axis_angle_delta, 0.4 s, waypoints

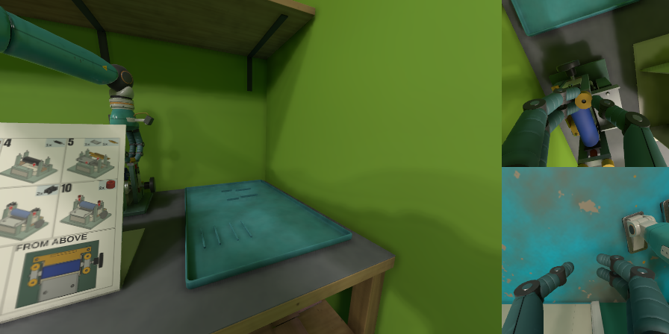R -83 -336 347, 0 0 -100, 34 94 0, 33, tips 0 -26 146, 12 24 147, -12 24 147. L 262 718 972, 1 0 -100, -66 -75 -1, 14, tips 0 16 144, 12 -15 145, -12 -15 145. Base. Head 46 11. Camera 170 67 1045, 68 70 -19, 72 -70 0

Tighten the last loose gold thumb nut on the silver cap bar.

right position: 0.0 0.0 0.0; gripper: 3.3; thumb: 0.0 0.0 0.0; index: 0.0 0.0 0.0; middle: 0.0 0.0 0.0
left position: 0.0 0.0 0.1; rotation: -0.02 0.00 -1.00 4.2; gripper: 1.5; thumb: 0.0 0.2 0.0; index: 0.0 -0.2 0.0; middle: 0.0 -0.2 0.0
head: 0.0 -0.1
